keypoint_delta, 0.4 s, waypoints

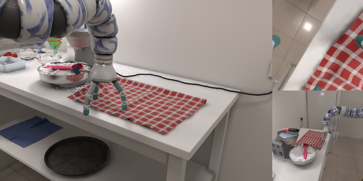R -105 365 796, -4 100 -4, 55 6 84, 138, tips 0 -77 147, 67 39 146, -66 38 147. Camera 406, 1 36 93, 100 -3 0

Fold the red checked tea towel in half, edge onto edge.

R501496500497500496502501503t500500500i500499500m500500500
